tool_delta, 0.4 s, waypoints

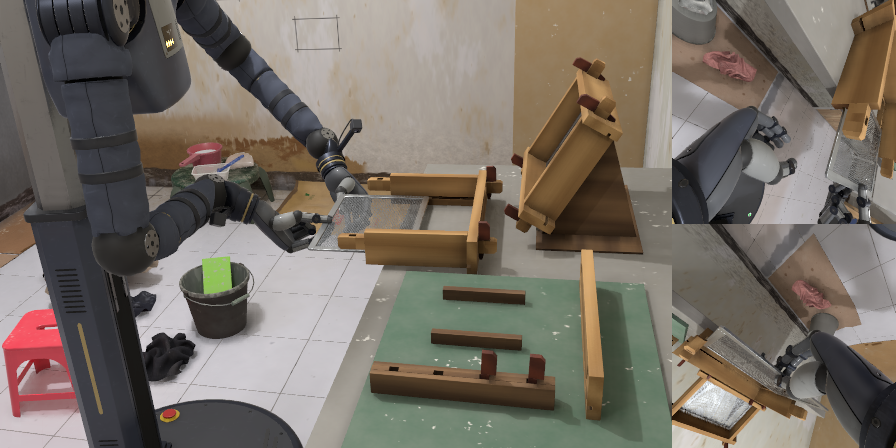R -62 577 1293, 98 -18 -2, 18 98 -4, 0, tips 15 40 124, 24 54 125, 6 53 125, -10 43 56, -22 42 51. L -18 634 1453, -16 17 -97, -70 -71 -1, 24, tips 15 -28 124, 21 -67 125, 4 -67 125, -13 -67 122, -28 -69 109. Camera 1413, -3 41 91, 100 8 0

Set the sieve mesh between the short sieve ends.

R507505525500500500500t500526488i497488495m499489494r500500500l501499501 L500500500t500500500i500500500m500500500r500500500l500500500
